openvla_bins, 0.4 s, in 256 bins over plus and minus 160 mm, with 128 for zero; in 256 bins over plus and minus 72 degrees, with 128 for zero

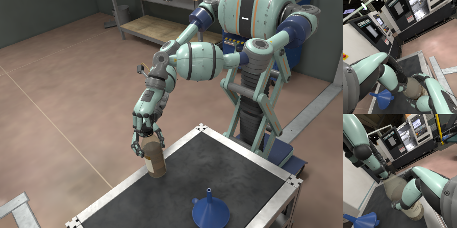R -66 117 920, 40 82 -41, -91 34 -22, 59, tips 15 11 124, 21 84 125, 4 85 125, -13 85 121. L -80 50 868, 8 84 54, 47 -51 72, 28, tips 16 -23 124, 24 -65 125, 6 -66 125, -10 -40 62. Camera 772, -13 -78 -62

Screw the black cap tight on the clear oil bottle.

128 128 128 128 128 128 119 128 128 128 128 128 128 128 128 128 128 128 128 128 128 129 136 174 164 32 128 123 126 128 131 127 128 131 126 128 128 126
